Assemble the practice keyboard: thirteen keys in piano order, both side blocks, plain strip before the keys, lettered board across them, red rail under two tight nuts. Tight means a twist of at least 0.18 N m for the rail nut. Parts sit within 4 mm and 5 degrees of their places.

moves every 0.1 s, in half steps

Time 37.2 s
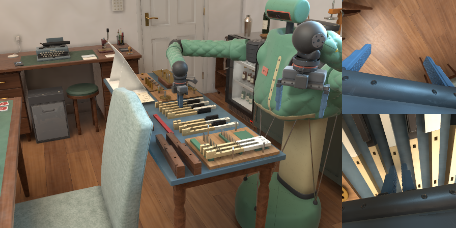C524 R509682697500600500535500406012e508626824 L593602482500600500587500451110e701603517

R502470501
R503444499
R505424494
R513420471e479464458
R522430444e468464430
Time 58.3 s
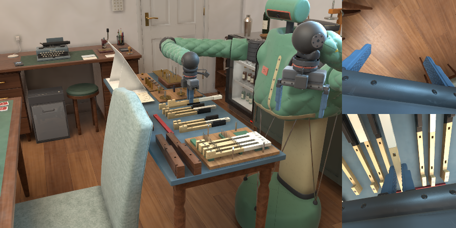C524 R521662662500600500536500407012e495614785 L592602482500600500587500451110e702602517

R540496404
R539496406
R538498407
R537498405
R537496405499502502500e507494389
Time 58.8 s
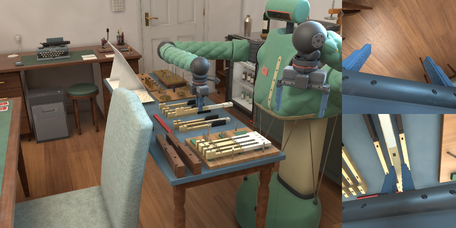C524 R532662633500600500536500407012e493614755 L593602482500600500587500451110e701602517

R540496404
R540496404
R539496406
R540498404
R537498405
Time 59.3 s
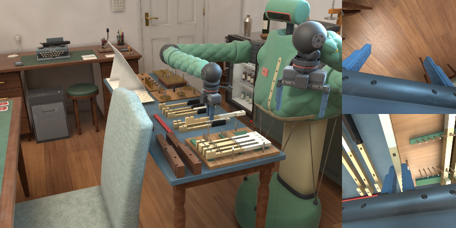C524 R543662605500600501536501407012e497612726 L593602482500600500587500451110e701603517

R537500406
R535508414
R530514428
R518518455
R509518482
